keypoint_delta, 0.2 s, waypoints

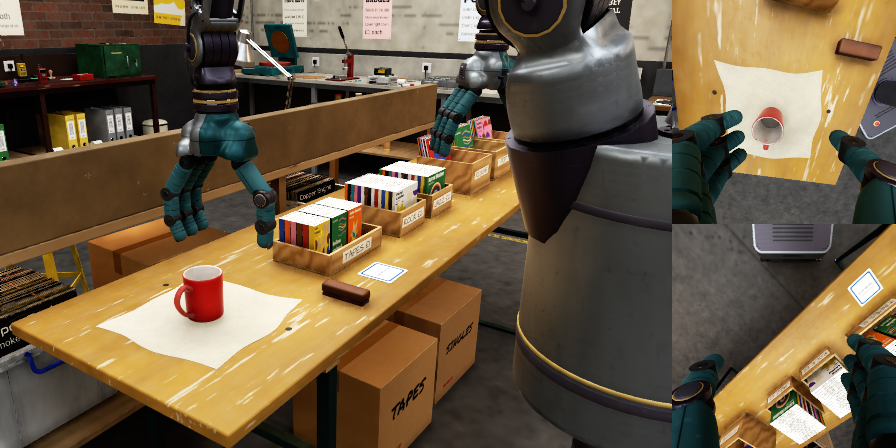R 385 294 1499, -1 100 0, -98 -1 -20, 202, tips 0 -119 232, 37 116 235, 0 116 235, -37 116 235. L -219 391 1087, 1 100 -1, 91 -1 -40, 145, tips 0 93 233, 37 -81 235, 0 -81 235, -37 -81 235. Camera 580, 0 33 94, 100 -1 0

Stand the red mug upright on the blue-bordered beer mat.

R520499501502498499502501500t500500500i500500500m500500500r500500500 L470519495468503490522498514t500491499i500512500m500512500r500511500
